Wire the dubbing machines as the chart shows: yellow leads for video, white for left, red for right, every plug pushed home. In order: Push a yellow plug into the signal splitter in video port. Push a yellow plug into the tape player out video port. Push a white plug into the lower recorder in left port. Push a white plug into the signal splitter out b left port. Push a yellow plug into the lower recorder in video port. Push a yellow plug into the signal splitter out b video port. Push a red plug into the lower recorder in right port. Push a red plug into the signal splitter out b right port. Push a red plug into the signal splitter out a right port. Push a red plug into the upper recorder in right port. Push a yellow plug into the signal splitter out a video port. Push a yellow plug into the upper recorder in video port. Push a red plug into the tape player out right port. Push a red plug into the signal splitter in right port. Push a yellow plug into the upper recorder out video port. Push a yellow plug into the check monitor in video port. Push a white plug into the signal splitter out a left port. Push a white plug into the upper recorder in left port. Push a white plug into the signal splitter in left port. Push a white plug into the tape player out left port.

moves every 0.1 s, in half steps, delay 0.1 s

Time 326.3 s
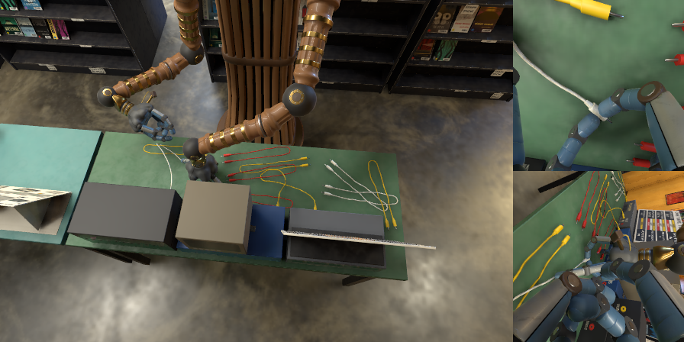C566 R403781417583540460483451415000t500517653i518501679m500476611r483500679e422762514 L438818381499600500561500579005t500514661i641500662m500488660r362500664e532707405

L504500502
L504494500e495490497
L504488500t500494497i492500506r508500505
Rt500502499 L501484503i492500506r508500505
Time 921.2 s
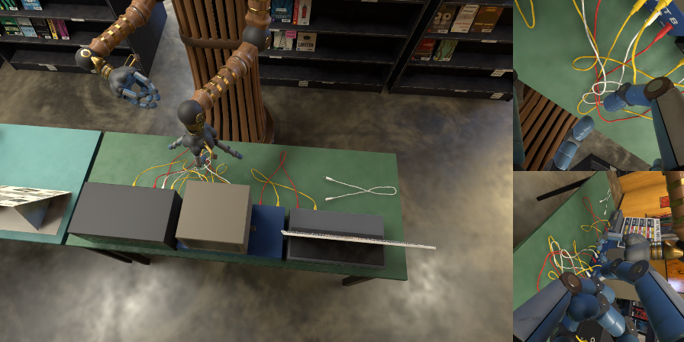C566 R395748436583540460483451415000t500516654i517500679m500476611r483500678e391712552 L443779394500600500484500401025t500523663i644500660m500477663r357500660e497715482

Rt500503496
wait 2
L504500502
R504500502t500502499
L504498502
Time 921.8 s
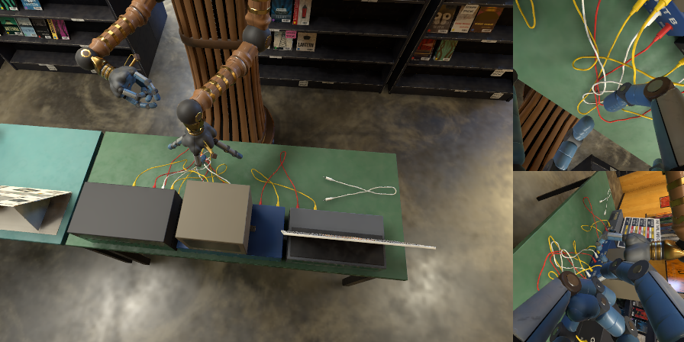C566 R394748436583540460483451415000t500517652i517500679m500476611r483500678e391712552 L443779394500600500484500401025t500523663i644500660m500477663r357500660e497715483

Rt500502499
R502498501t500502499
Rt500502500
Rt500502500 B500502500
B500508500
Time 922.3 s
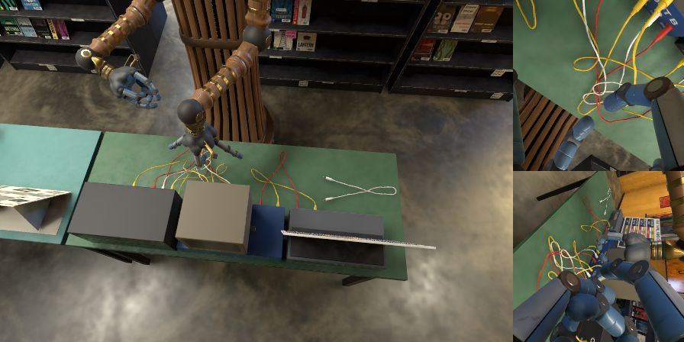C566 R395748436583540460483451415000t500516655i517500679m500476611r483500678e391712552 L443779394500600500484500401025t500523663i644500660m500477663r357500660e497715483

Rt500504495 B500516500
B500524500
Rt500504494 B500531500
B500538500
